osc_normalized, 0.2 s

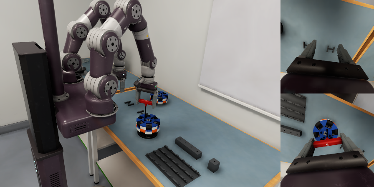R 341 -120 192, -2 -1 -100, -48 87 0, 83. L 356 187 163, 0 0 -100, 1 100 0, 70. Base. Camera -246 -859 669, 54 73 -41, 81 -58 4

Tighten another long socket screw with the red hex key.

[0.001, -0.002, -0.003, 0.006, -0.007, -0.093, -0.56, 0.000, 0.000, 0.000, 0.000, 0.000, 0.000, -0.49, 0.000, 0.000, 0.000]
